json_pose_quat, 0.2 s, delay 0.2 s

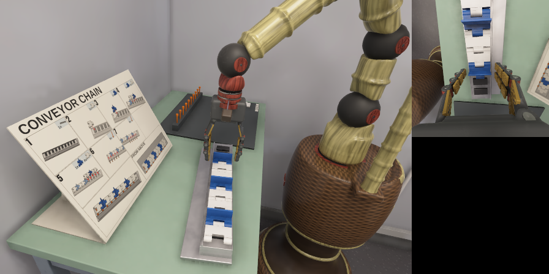R 431 315 75, 0 0 -100, 97 23 0, 76. Camera 310 915 485, 24 -83 -51, -95 -32 6
{"arm": {"position": [0.431, 0.315, 0.075], "rotation": [0.001, -0.622, -0.783, -0.001], "gripper": 0.076}}

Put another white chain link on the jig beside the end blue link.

{"arm": {"position": [0.432, 0.292, 0.116], "rotation": [0.001, -0.625, -0.780, 0.003]}}
